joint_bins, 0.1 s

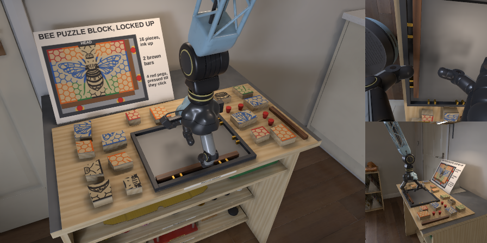R joints -4 40 -9 117 14 22 2, 640 -34 57, 3 -1 -100, 95 -31 3, 46, tips 0 -36 158, 30 120 161, 0 33 160, -30 122 159. Torso joints 505. Camera 263 371 591, 58 -54 -62, -68 -74 1

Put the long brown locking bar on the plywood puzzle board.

129 131 129 128 128 125 127 77 128 128 128 128 128 128 128 128 128 128 128 128 128
